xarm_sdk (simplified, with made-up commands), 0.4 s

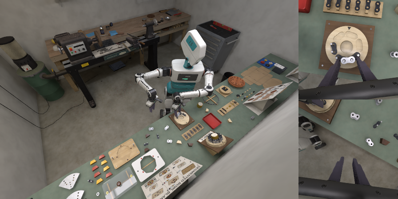R 468 -368 1029, 0 0 -100, 82 -58 0, 30. L 437 -90 915, 15 18 -97, 78 -63 0, 56. Base. Camera 1167 -365 2095, -61 -3 -79, -3 100 -1
right.set_servo_cartesian([468.4, -368.2, 1029.4, 179.9, -0.1, 54.8])
right.set_gripper_position(197)
left.set_servo_cartesian([437.1, -90.1, 914.7, 179.9, -13.7, 50.8])
left.set_gripper_position(370)
base.move(0.0, 0.0, 0.0)

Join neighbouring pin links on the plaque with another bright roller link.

right.set_servo_cartesian([468.4, -368.2, 1029.5, 179.9, -0.1, 54.8])
left.set_servo_cartesian([437.4, -87.1, 936.5, 179.9, -13.6, 50.8])
base.move(-0.2, 0.0, 0.0)
